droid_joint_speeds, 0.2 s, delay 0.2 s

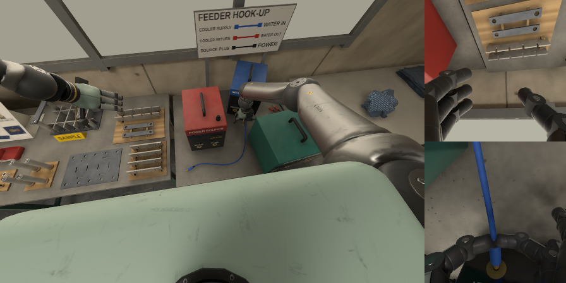R joints 70 19 -119 45 -53 -7 56, 629 -321 48, 12 -26 -96, 38 91 -20, 2, tips 0 -12 129, 23 78 145, 0 8 131, -23 77 145. L joints 114 73 -114 119 -59 -10 29, 564 337 402, 48 -13 -87, 25 97 0, 59, tips 0 39 145, 23 -38 147, 0 -38 146, -23 -38 147. Torso joints 938. Base. Camera 119 -9 843, 44 -7 -90, -15 -99 0

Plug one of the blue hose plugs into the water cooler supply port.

[0.00, 0.00, 0.00, 0.00, 0.00, 0.00, 0.00, 1.00, 0.000, 0.000, 0.000, 0.000, 0.019, -0.008, 0.000, 0.000, 0.000, 0.000, 0.012, -0.009, 0.00, 0.00, 0.00, 0.00, 0.00, 0.00, 0.00, 0.53, 0.000, 0.000, 0.000, 0.000, 0.000, 0.000, 0.000, 0.000, 0.000, 0.000, 0.000, 0.000, 0.000, 0.000, 0.000, 0.00]
